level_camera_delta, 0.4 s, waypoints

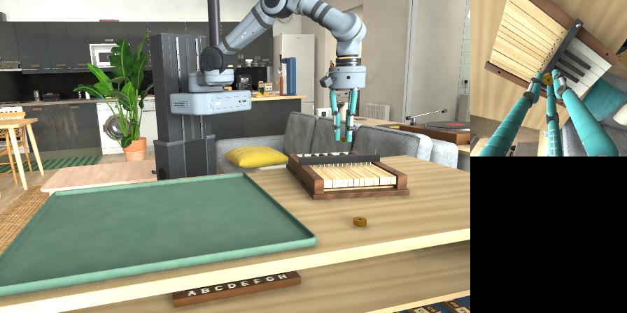R 315 171 1012, -1 100 0, -98 -1 21, 25. Base. Camera 303, -1 21 98, 100 4 0

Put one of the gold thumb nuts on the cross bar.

R570497503500474499491 B500500500
